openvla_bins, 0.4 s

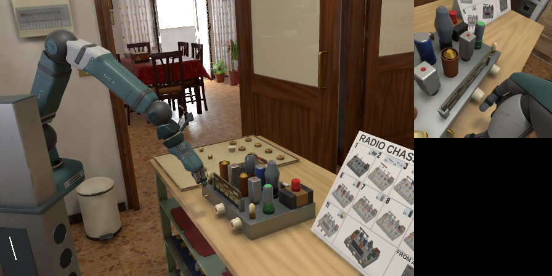R -25 124 1180, 21 68 70, 51 53 -68, 26, tips 15 18 125, 15 76 125, 6 44 74. Base. Camera 1422, -8 -94 -32

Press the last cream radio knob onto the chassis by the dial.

131 89 188 127 123 89 71 128 128 128 128 128 128 128 128 128 128 128 128
